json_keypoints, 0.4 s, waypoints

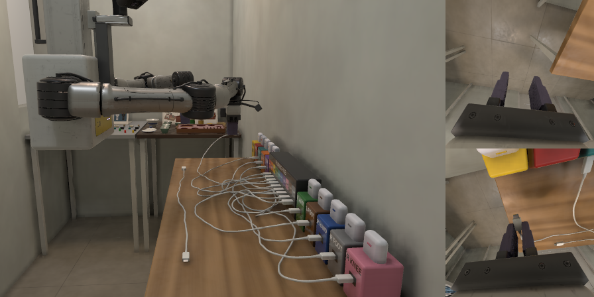R 535 162 116, 0 0 -100, 1 -100 0, 12. L 349 333 138, 5 0 -100, 1 -100 0, 40. Base. Camera 395 -1189 333, 7 98 -21, 100 -8 1
{"right": {"points": [535.2, 162.1, 235.5, 535.3, 177.9, 115.5, 535.5, 146.1, 115.5]}, "left": {"points": [342.6, 332.5, 257.6, 349.0, 302.9, 137.7, 348.5, 362.7, 137.8]}, "base": [0.0, 0.0, 0.000]}

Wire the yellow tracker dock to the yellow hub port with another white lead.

{"right": {"points": [550.8, 163.8, 211.5, 550.9, 173.7, 91.5, 551.0, 153.7, 91.5]}, "left": {"points": [342.8, 332.7, 257.9, 349.2, 303.2, 138.0, 348.7, 363.0, 138.2]}}
